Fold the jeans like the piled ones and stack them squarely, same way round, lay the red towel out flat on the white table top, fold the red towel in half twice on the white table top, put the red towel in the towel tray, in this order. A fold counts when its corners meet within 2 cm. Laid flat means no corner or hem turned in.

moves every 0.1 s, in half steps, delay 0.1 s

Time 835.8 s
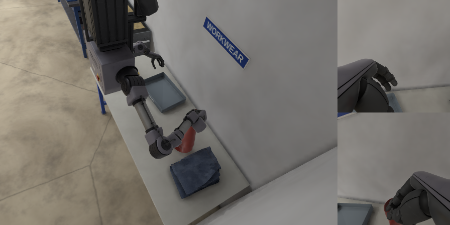C555 R592788454466570563588500548000t514542625i521551626m505549625r489547622l472549610e528733358 L530805574536565433412501453057t515489624i524417625m505417625r486417622l464417610e419789557

R500500504 B499498500
R499500506 B499497500
R497500510 B499496500
R499498511 B499495500
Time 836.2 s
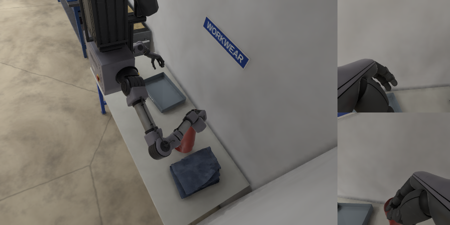C555 R592788454466570563588500548000t514542625i521551626m505549625r489547622l472549610e527737357 L530805573536565433412501453057t515489624i524417625m505417625r486417622l464417610e419789556

R498498512 B498494500
R497500514 L500500500 B498493500
R495500518 B498491500
R494500519 B497490500
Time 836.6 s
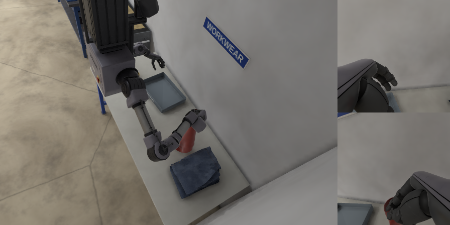C555 R592788454466570563588500548000t514542625i521551626m505549625r489547622l472549610e526742357 L531805571536565433412501453057t515489624i524417625m505417625r486417622l464417610e420789554

R496500519 B497490500
R494500522 B497490500
R495500525 B497488500
R492500526 B497487500
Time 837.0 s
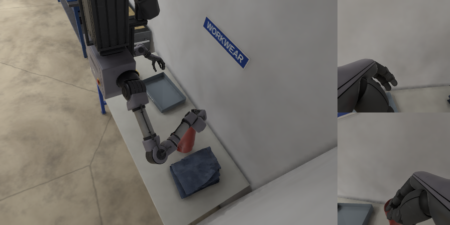C555 R592788454466570563588500548000t514542625i521551626m505549625r489547622l472549610e525751356 L532805567536565433412501453057t515489624i524417625m505417625r486417622l464417610e421789550

R492500526 B496486500
R493500528 B496486500
R492500530 B496486500
R492500530 B496485500
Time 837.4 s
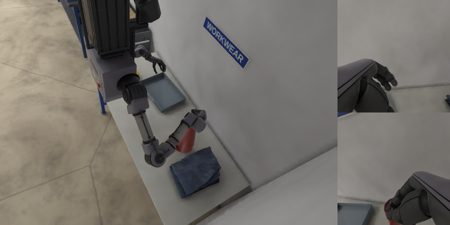C555 R592788454466570563588500548000t514542625i521551626m505549625r489547622l472549610e524762357 L533805560536565433412501453057t515489624i524417625m505417625r486417622l464417610e422789544

R493498533 B496484500
R491500532 B495484500
R492498535 B495484500
R490500534 B495483500
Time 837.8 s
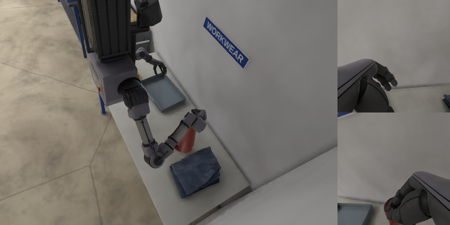C555 R592788454466570563588500548000t514542625i521551626m505549625r489547622l472549610e524772361 L535805554536565433412501453057t515489624i524417625m505417625r486417622l464417610e424789538

R492500535 B496482500
R492500535 B496483500
R491500536 B495483500
R491500536 B495483500
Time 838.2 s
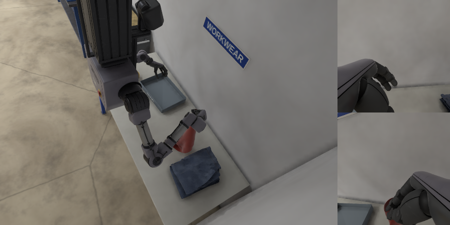C555 R592788454466570563588500548000t514542625i521551626m505549625r489547622l472549610e523781365 L537805547536565433412501453057t515489624i524417625m505417625r486417622l464417610e426789531

R490500534 B495482500
R492500535 B496483500
R489500535 B496483500
R490500534 B495484500
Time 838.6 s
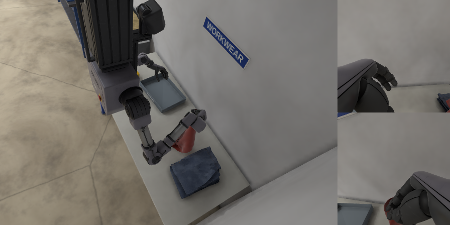C555 R592788454466570563588500548000t514542625i521551626m505549625r489547622l472549610e522788371 L539805539536565433412501453057t515489624i524417625m505417625r486417622l464417610e427789523

R491498532 B495484500
R492500530 B496484500
R494500531 B496485500
R494500531 B496485500
